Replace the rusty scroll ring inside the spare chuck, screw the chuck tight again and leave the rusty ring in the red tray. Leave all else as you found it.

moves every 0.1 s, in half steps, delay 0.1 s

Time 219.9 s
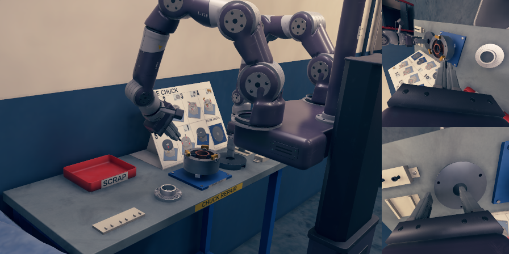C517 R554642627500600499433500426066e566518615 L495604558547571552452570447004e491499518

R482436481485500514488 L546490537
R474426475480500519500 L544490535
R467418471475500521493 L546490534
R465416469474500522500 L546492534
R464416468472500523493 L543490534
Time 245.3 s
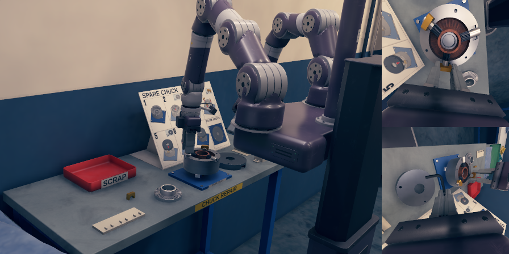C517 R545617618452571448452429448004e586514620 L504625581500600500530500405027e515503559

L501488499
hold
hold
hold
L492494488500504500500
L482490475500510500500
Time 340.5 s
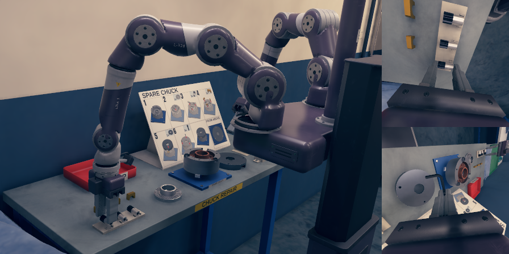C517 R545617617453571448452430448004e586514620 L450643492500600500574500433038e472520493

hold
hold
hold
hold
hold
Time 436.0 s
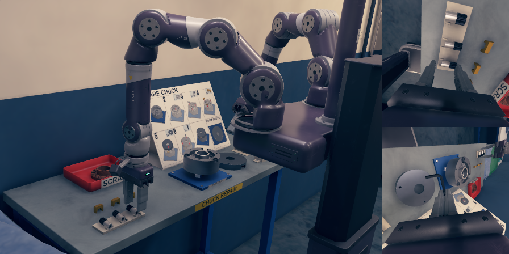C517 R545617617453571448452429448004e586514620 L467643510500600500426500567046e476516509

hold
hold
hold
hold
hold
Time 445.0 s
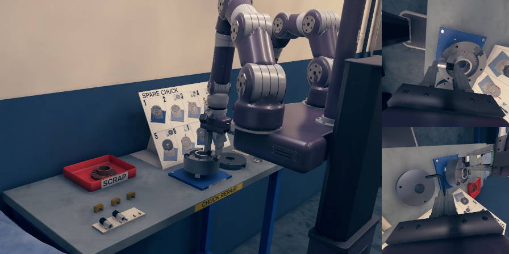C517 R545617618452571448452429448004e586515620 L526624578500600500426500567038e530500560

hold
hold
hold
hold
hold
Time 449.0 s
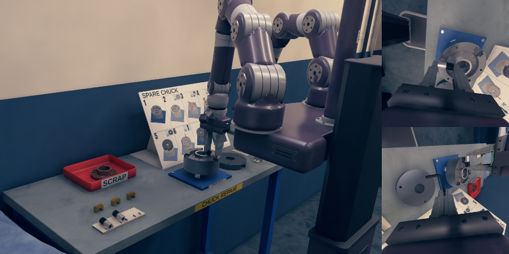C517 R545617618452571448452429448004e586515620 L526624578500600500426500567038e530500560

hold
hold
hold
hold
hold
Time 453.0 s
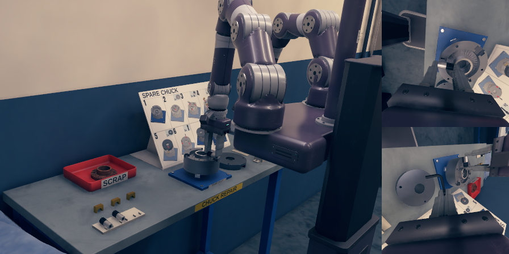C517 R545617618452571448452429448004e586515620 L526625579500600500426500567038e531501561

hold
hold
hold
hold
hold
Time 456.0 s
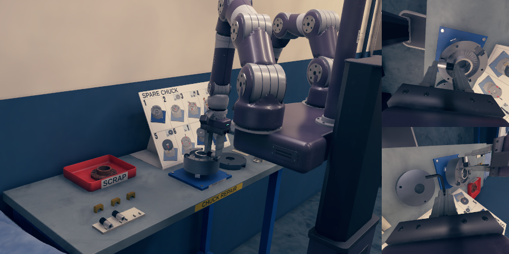C517 R545617618452571448452429448004e586515620 L526625579500600500426500567038e531501561

hold
hold
hold
hold
hold
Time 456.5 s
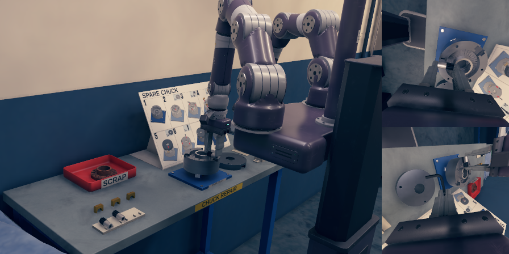C517 R545617618452571448452429448004e586515620 L526625579500600500426500567038e531501561

hold
hold
L500500497
L500502497
L499504499
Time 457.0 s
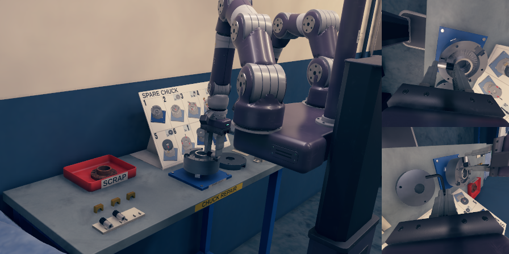C517 R545617618452571448452429448004e586515620 L526625579500600500426500567038e531501561

L500504500
L501504499
L500504497
hold
L499502499
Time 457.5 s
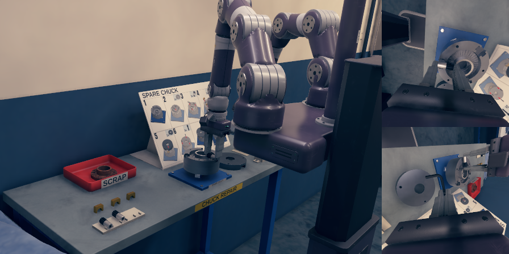C517 R545617618452571448452429448004e586515620 L526627579500600500426500567038e530502562

L500504500
L500504500
L501502499
hold
hold
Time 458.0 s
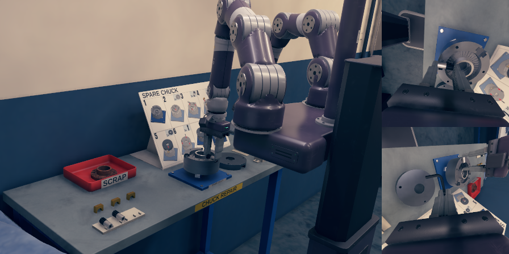C517 R545617618452571448452429448004e586515620 L526628579500600500426500567038e530503562

hold
hold
hold
hold
hold
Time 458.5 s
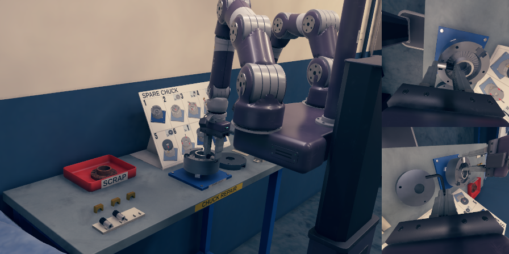C517 R545617618452571448452429448004e586515620 L526628579500600500426500567038e530503562

hold
hold
hold
hold
hold
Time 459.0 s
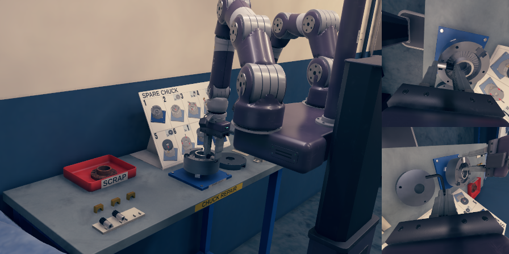C517 R545617618452571448452429448004e586515620 L526628579500600500426500567038e530503562

hold
hold
hold
hold
hold
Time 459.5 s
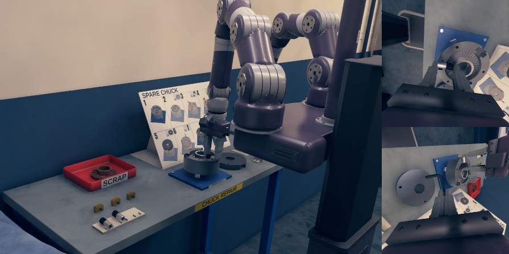C517 R545617618452571448452429448004e586515620 L526628579500600500426500567038e530503562

hold
hold
hold
hold
hold
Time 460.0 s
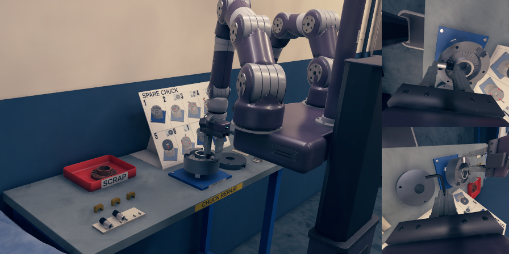C517 R545617618452571448452429448004e586515620 L526628579500600500426500567038e530503562

hold
hold
hold
L501500499500500500514
L501500499500500500509
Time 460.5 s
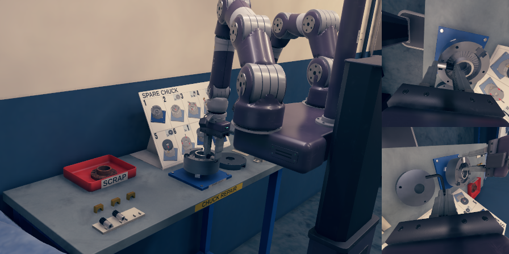C517 R545617618452571448452429448004e586515620 L526628579500600500426500567038e530503562

L501498499
hold
hold
hold
hold
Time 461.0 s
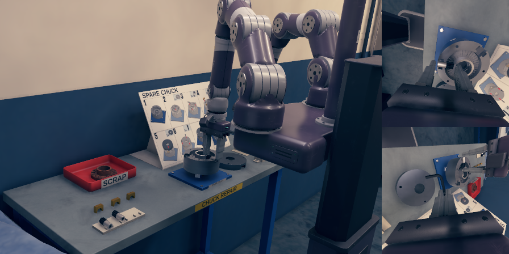C517 R545617618452571448452429448004e586515620 L526628579500600500426500567047e530503562

hold
hold
hold
hold
hold
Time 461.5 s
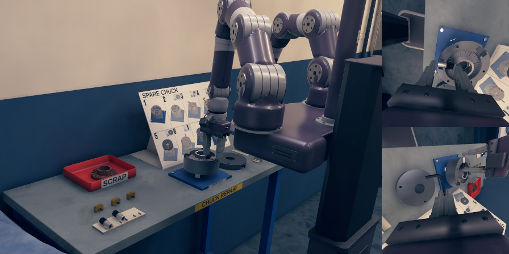C517 R545617618452571448452429448004e586515620 L526628579500600500426500567047e530503562

hold
hold
hold
hold
hold
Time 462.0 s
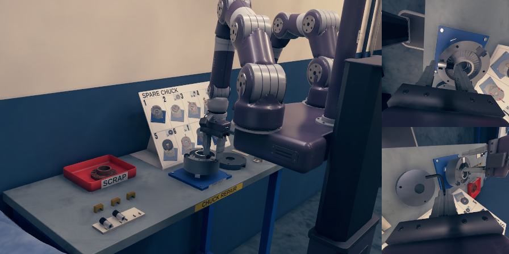C517 R545617618452571448452429448004e586515620 L526628579500600500426500567047e530503562

hold
hold
hold
hold
hold
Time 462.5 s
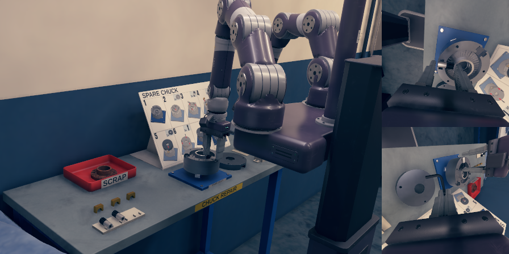C517 R545617618452571448452429448004e586515620 L526628579500600500426500567047e530503562

hold
hold
hold
hold
hold
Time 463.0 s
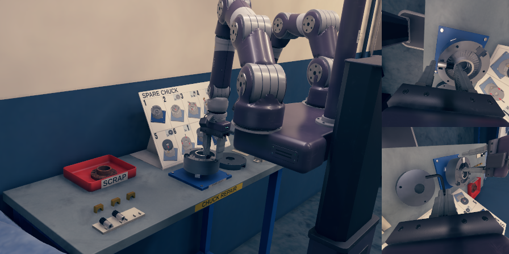C517 R545617618452571448452429448004e586515620 L526628579500600500426500567047e530503562

hold
hold
hold
hold
hold
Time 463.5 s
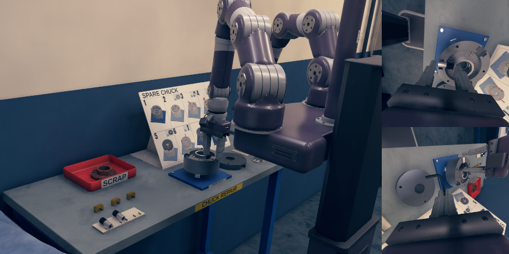C517 R545617618452571448452429448004e586515620 L526628579500600500426500567047e530503562

hold
hold
hold
hold
hold
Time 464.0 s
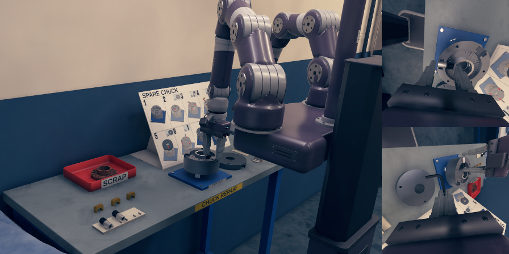C517 R545617618452571448452429448004e586515620 L526628579500600500426500567047e530503562

hold
hold
hold
hold
hold
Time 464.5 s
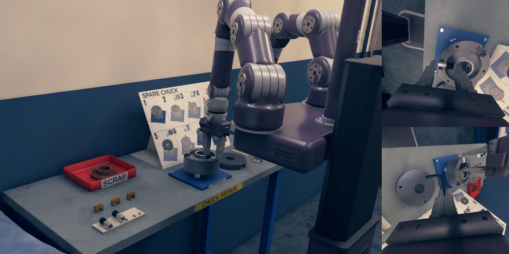C517 R545617618452571448452429448004e586515620 L526628579500600500426500567047e530503562

hold
hold
hold
hold
hold
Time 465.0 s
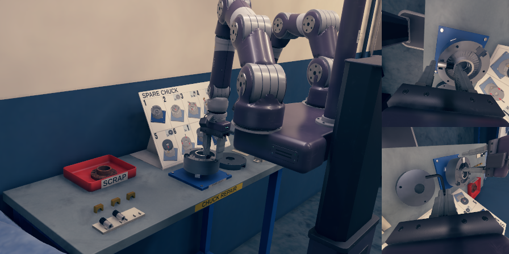C517 R545617618452571448452429448004e586515620 L526628579500600500426500567047e530503562

hold
hold
hold
hold
hold
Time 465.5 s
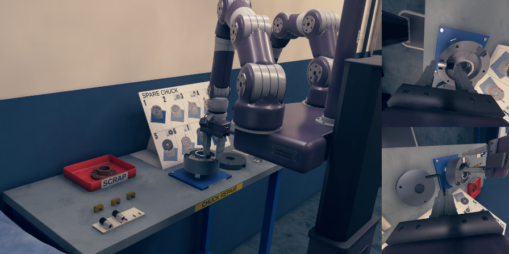C517 R545617618452571448452429448004e586515620 L526628579500600500426500567047e530503562

hold
hold
hold
hold
hold
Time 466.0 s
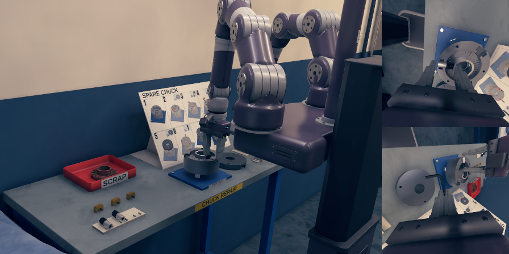C517 R545617618452571448452429448004e586515620 L526628579500600500426500567047e530503562

hold
hold
hold
hold
hold
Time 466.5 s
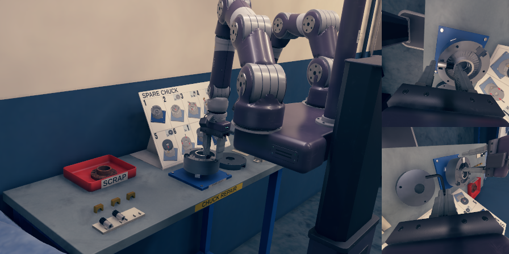C517 R545617618452571448452429448004e586515620 L526628579500600500426500567047e530503562

hold
hold
hold
hold
hold
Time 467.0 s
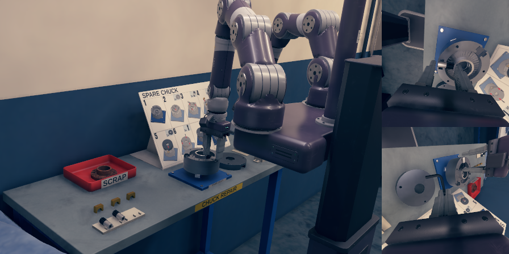C517 R545617618452571448452429448004e586515620 L526628579500600500426500567047e530503562

hold
hold
hold
hold
hold
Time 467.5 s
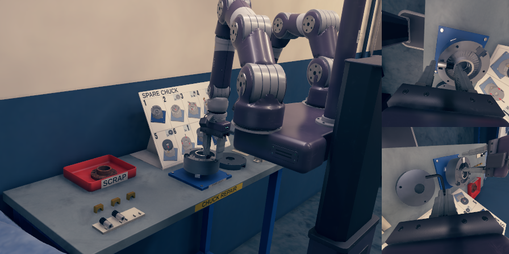C517 R545617618452571448452429448004e586515620 L526628579500600500426500567047e530503562

hold
hold
hold
hold
hold
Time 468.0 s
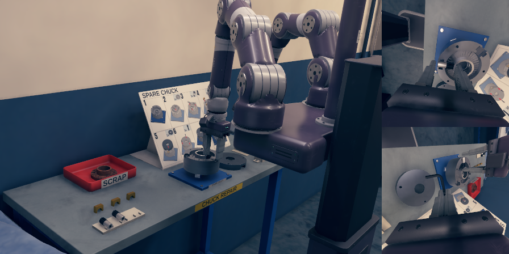C517 R545617618452571448452429448004e586515620 L526628579500600500426500567047e530503562

hold
hold
hold
hold
hold
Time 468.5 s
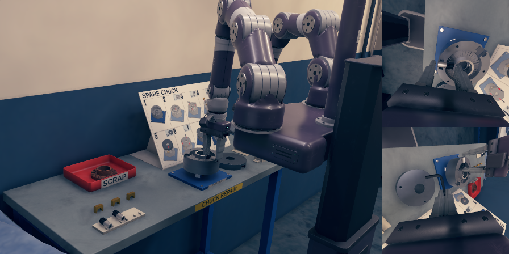C517 R545617618452571448452429448004e586515620 L526628579500600500426500567047e530503562

hold
hold
hold
hold
hold
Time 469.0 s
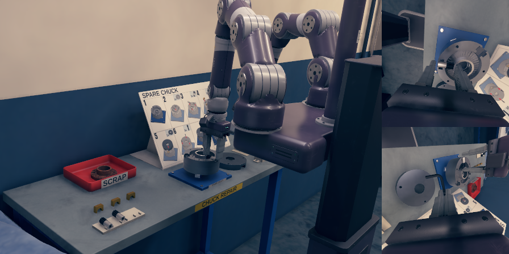C517 R545617618452571448452429448004e586515620 L526628579500600500426500567047e530503562

hold
hold
hold
hold
hold
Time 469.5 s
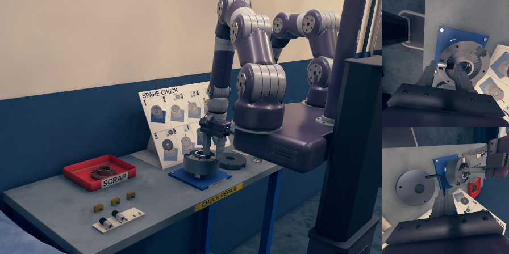C517 R545617618452571448452429448004e586515620 L526628579500600500426500567047e530503562

hold
hold
hold
hold
hold
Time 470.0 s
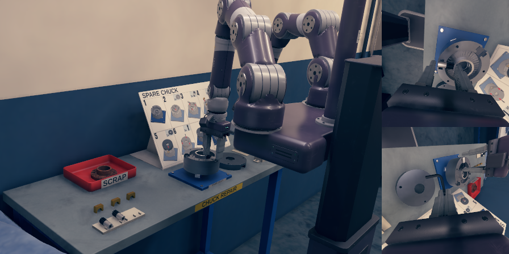C517 R545617618452571448452429448004e586515620 L526628579500600500426500567047e530503562

hold
hold
hold
hold
hold
